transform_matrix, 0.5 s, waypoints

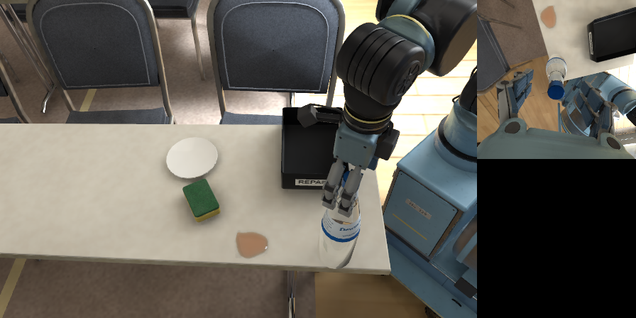R 262 605 286, 0 0 -100, 29 -96 0, 95. Camera 58 965 872, 50 -34 -79, -65 -76 -8
matrix: 0.957 0.291 -0.004 0.262 0.291 -0.957 -0.001 0.605 -0.004 0.000 -1.000 0.286; gripper: 0.095

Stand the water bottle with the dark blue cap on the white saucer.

matrix: 0.957 0.291 -0.004 0.263 0.291 -0.957 -0.002 0.606 -0.004 0.000 -1.000 0.274; gripper: 0.055
